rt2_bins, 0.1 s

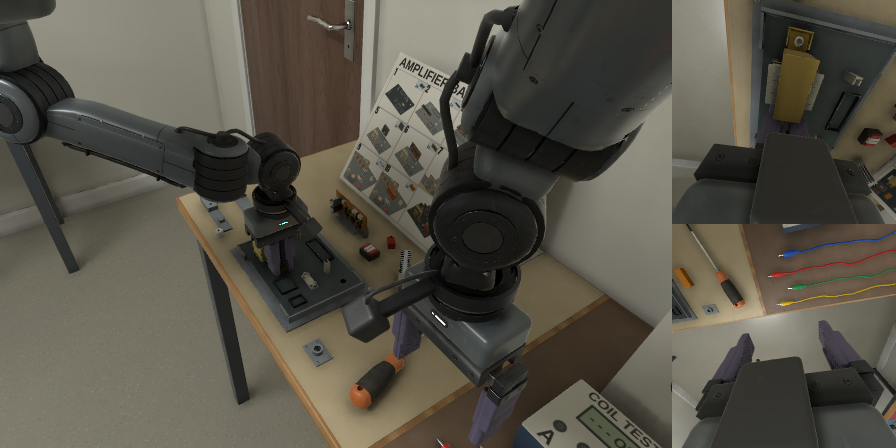R 273 -416 230, 0 0 -100, 0 -100 0, 94. L 308 -4 36, 0 0 -100, 100 -2 0, 15. Base. Camera 47 -577 630, 43 65 -63, 84 -55 0

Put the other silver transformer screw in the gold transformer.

0 128 128 128 128 128 128 0 128 128 128 128 128 128 200 128 128 128
